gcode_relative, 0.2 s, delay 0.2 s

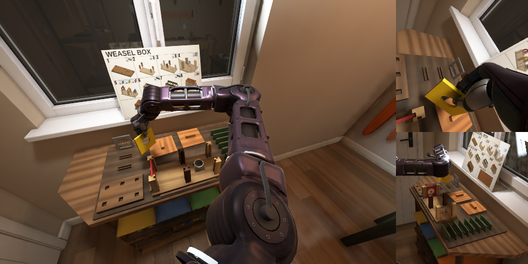R 497 -314 217, 0 0 -100, 100 0 0, 3, tips 13 30 104, 20 46 106, 6 46 105, -8 35 49, -18 34 44. Base. Head -59 41. Camera 94 -76 587, 39 -65 -65, -86 -52 0

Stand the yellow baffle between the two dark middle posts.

G91 G1 X-44.7 Y-11.4 Z3.2 A-0.5 B0.1 C13.8 S0.0
